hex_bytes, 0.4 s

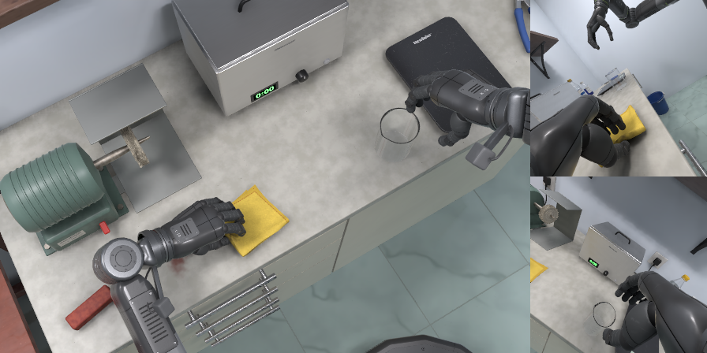R 222 884 416, -19 98 3, -60 -14 79, 55, tips 15 12 124, 21 82 125, 4 82 125, -12 83 122, -28 85 109. L -104 1080 289, 44 88 20, -74 48 -47, 18, tips 15 -29 124, 21 -62 126, 4 -62 125, -13 -64 122, -29 -66 110. Camera 1103, -4 94 35, 100 4 0

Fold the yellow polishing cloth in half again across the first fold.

8008008008008008006B78008008008008008008008008008008008008008008007FD8587DD4FB7FF7CEB3D8008008008037E18017FE7DD8028007BF8058037DE7F8
